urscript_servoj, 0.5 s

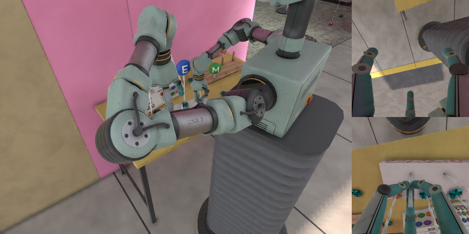R joints 84 32 -118 94 102 -71 49, 488 -186 132, -1 -1 -100, 81 58 -2, 4, tips 0 -10 146, 9 6 147, -9 5 147. L joints 151 74 -104 134 -101 141 -79, 240 337 544, 0 1 -100, 0 -100 -1, 142, tips 0 82 147, 71 -41 147, -71 -41 147. Torso joints 495. Base. Camera -166 721 988, 51 -55 -66, -75 -66 -4
servoj([1.4705, 0.5587, -2.0568, 1.6386, 1.7820, -1.2404, 0.8547]) # right
rq_move(247) # right
set_thumb([0.000, -0.010, 0.146]) # right
set_index([0.009, 0.006, 0.147]) # right
set_middle([-0.009, 0.005, 0.147]) # right
servoj([2.6297, 1.2835, -1.8150, 2.3360, -1.7632, 2.4620, -1.3762]) # left
rq_move(0) # left
set_thumb([0.000, 0.082, 0.147]) # left
set_index([0.071, -0.041, 0.147]) # left
set_middle([-0.071, -0.041, 0.147]) # left
set_torso([0.495])
set_base([0.000, 0.000, 0.0000])

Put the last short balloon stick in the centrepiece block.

servoj([1.4274, 0.5411, -2.0686, 1.6260, 1.6974, -1.2115, 0.8927]) # right
rq_move(255) # right
set_thumb([0.000, -0.008, 0.145]) # right
set_index([0.007, 0.005, 0.145]) # right
set_middle([-0.006, 0.004, 0.146]) # right
set_base([0.000, 0.000, 0.0001])
